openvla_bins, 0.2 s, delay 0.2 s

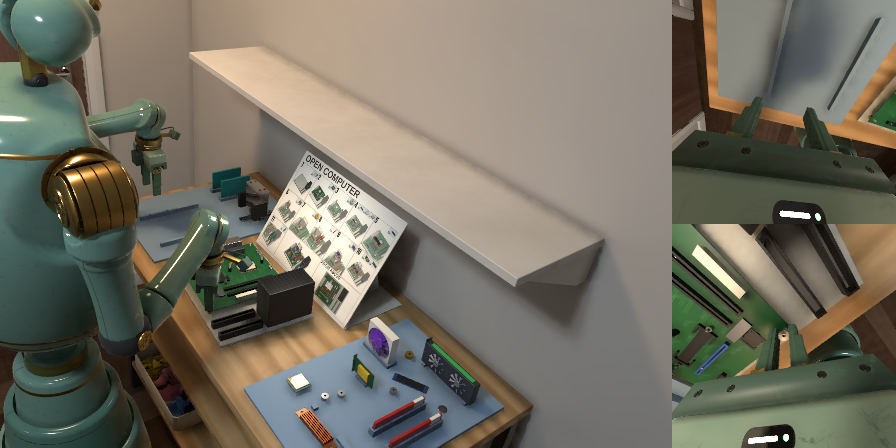R -298 186 1383, -10 84 53, 6 54 -84, 14. L -515 -107 1637, -11 84 53, 62 48 -62, 58. Base. Camera 964, 11 -84 -53

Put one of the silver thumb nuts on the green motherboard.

128 128 128 128 130 129 1 128 128 128 128 128 128 134 128 128 128
